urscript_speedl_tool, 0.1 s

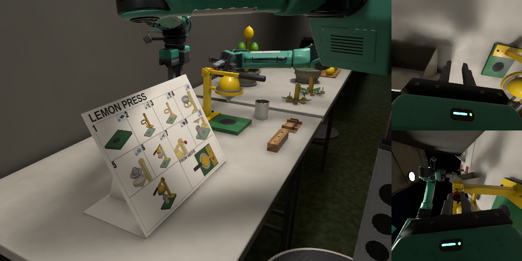R 80 288 1347, -49 0 -87, -22 97 13, 18. L -64 280 1052, 0 100 0, 49 0 87, 28. Base. Camera 500, 0 39 92, 100 0 0

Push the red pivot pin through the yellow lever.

speedl(in_tool([0.002, 0.002, 0.023, 0.00, 0.00, 0.00]), a=5) # right
rq_move(236) # right
speedl(in_tool([0.000, 0.000, 0.000, 0.00, 0.00, 0.00]), a=5) # left
rq_move(191) # left
set_base([0.000, 0.000, 0.00])
